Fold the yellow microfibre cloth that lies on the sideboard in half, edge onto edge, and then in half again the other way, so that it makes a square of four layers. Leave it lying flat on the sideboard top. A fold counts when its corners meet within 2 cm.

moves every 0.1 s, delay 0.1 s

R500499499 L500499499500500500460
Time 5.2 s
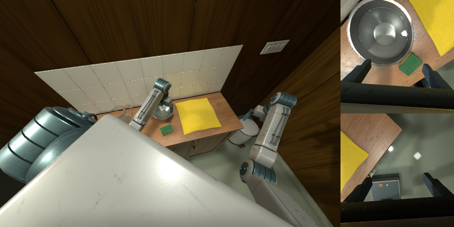C556 R629655334500600500585500448110e584627259 L487666371500600500585500448110e440644301

L506501500502501499460
L517504502504503497460
L530508504507506496500
L541511506510508494469
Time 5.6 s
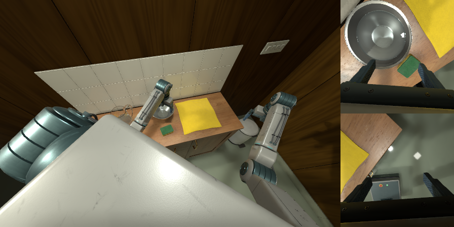C556 R629655334500600500585500448110e585627259 L492668372503600504583500445070e444645299

L550513507512510493500
L556515508514510492500
L560516508515511491500
L561517508515511490500
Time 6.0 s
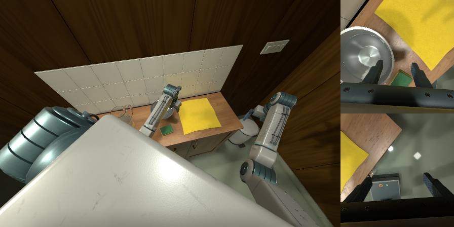C556 R629655334500600500585500448110e584627260 L508673375511598516577501437060e454647294

L560517509515512490500
L560518509515512491500
L558519509509512495500
L556521508499511501500
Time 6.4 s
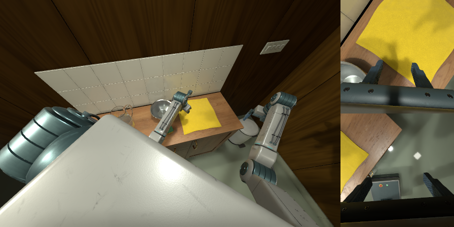C556 R629655334500600500585500448110e584627260 L532680379526592530566506425060e471647286

L551520508492510506500
L546519507489509509500
L538517506489507509500
L531513504491506507500
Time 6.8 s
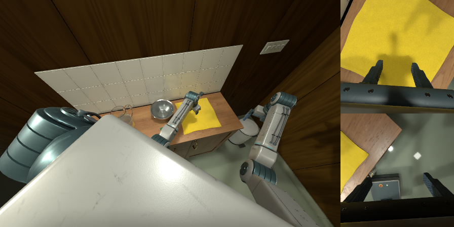C556 R629655334500600500585500448110e584627259 L548687381521596519558503419060e483641294

L520508502494504504500
L510503500497502502500
hold
hold
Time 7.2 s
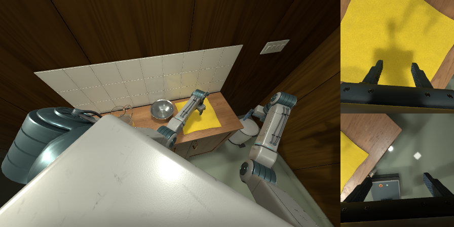C556 R629655333500600500585500448110e584627259 L555690382517598511554500416060e491634302

hold
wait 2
R499498499
L499497499
hold
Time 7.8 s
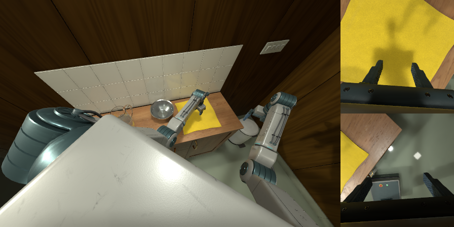C556 R629655334500600500585500448110e584627259 L555691382517598511554500416060e492634303

hold
hold
hold
R499502499 L499501499
R499508499e501508501 L499508499e501508503
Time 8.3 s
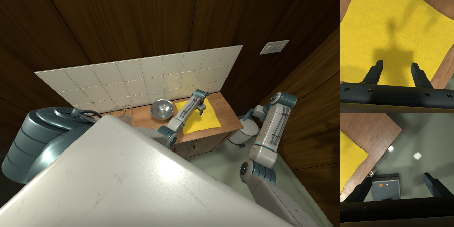C556 R629655334500600500585500448110e584628259 L555690382517598511554500416060e492634303

R499518499e501517501 L499517499e501517503
R499525499e501524501 L499525499e501524503
R500526500e501525501 L499526500e501525503
R500523500e501524502 L499523500e501524503
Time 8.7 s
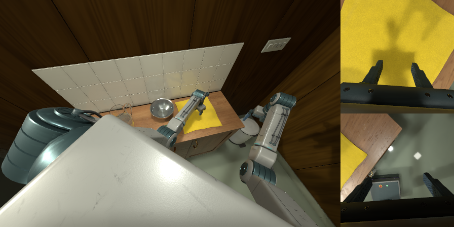C556 R629656334500600500585500448110e584628259 L555691382517598511554500416060e492634303

R500515499e502518502 L499516500e501519502
R499506499
hold
hold
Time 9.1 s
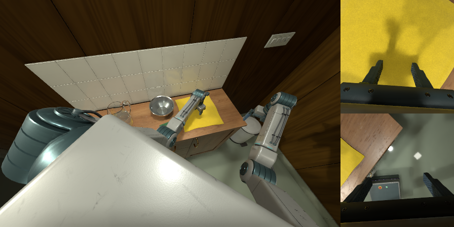C556 R629655333500600500585500448110e584627259 L554690382517598511554500416060e491634302

hold
hold
hold
hold
L499501499
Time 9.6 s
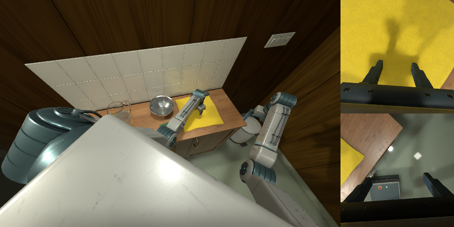C556 R629655334500600500585500448110e584627259 L555690382517598511554500416060e492634303

L499503499
L499505499
L499505499
L499505499
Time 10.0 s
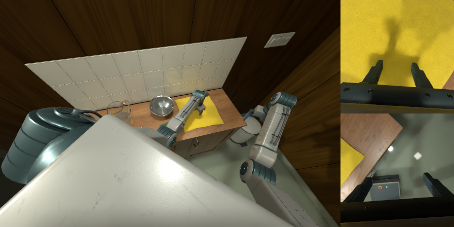C556 R629655334500600500585500448110e584627260 L555692382517598511554500416060e491634303

L499505499
L500505499
L500505499
L500505499
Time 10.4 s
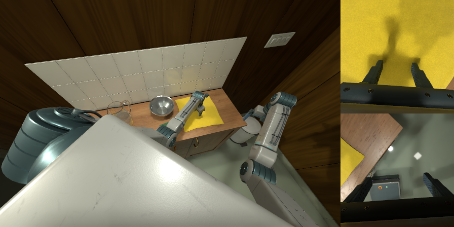C556 R629655334500600500585500448110e584627259 L555694382517598511554500416060e491634303

L499505499
L499505499
L499505500
L499505500
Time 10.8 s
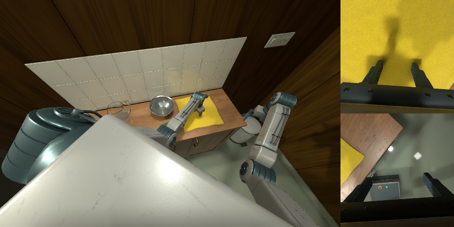C556 R629655334500600500585500448110e584627260 L555696382517598511554500416060e491634304

L499498499
hold
hold
hold
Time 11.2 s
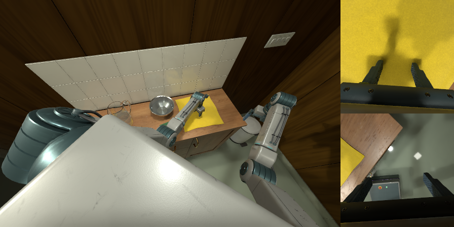C556 R629655334500600500585500448110e584627259 L555696382517598511554500416060e491634303

hold
L499499499
L500499498
L500500494
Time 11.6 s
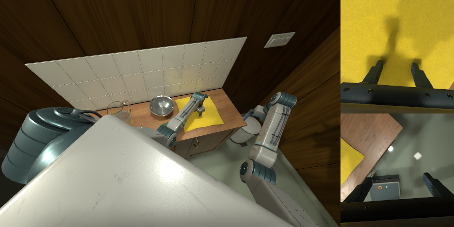C556 R629655334500600500585500448110e584627260 L555696382517598511554500416060e491634303

L502500489
L503500483
L503500481
L502501483
